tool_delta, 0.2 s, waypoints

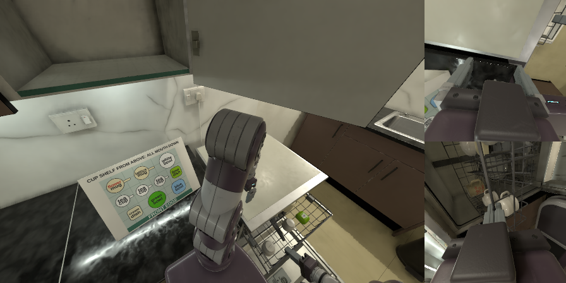R 381 877 188, -43 51 74, 25 86 -44, 5. L 130 583 349, 0 100 0, 50 0 -87, 94. Base. Head 60 40. Camera 1553, 0 64 76, 100 0 0

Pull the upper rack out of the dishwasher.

R502520463500501500495 L500500500500500500500 B500500500 E500500
